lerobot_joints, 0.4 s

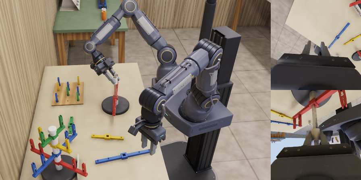R joints 25 35 23 94 9 81 56, 394 -148 183, -43 65 -63, -83 -55 0, 27. L joints 1 22 -26 72 -9 80 -6, 468 438 271, 0 0 -100, 31 -95 0, 34. Torso joints 504. Base. Camera 818 1098 1071, -32 -74 -59, -92 38 3
{"right_j1.pos": 25.0, "right_j2.pos": 34.7, "right_j3.pos": 23.5, "right_j4.pos": 94.4, "right_j5.pos": 9.3, "right_j6.pos": 81.2, "right_j7.pos": 55.7, "right_grip.pos": 24, "left_j1.pos": 1.3, "left_j2.pos": 21.7, "left_j3.pos": -26.1, "left_j4.pos": 71.7, "left_j5.pos": -8.8, "left_j6.pos": 79.9, "left_j7.pos": -6.0, "left_grip.pos": 31, "t1.pos": 504.5, "forward.pos": 0.0, "left.pos": 0.0, "turn_left.pos": 0.0}

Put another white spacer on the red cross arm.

{"right_j1.pos": 27.3, "right_j2.pos": 42.6, "right_j3.pos": 22.7, "right_j4.pos": 96.0, "right_j5.pos": 5.2, "right_j6.pos": 73.0, "right_j7.pos": 52.4, "right_grip.pos": 0, "left_j1.pos": 1.4, "left_j2.pos": 21.7, "left_j3.pos": -26.1, "left_j4.pos": 71.9, "left_j5.pos": -8.8, "left_j6.pos": 79.7, "left_j7.pos": -6.0, "left_grip.pos": 31, "t1.pos": 505.6, "forward.pos": 0.0, "left.pos": 0.0, "turn_left.pos": 0.0}
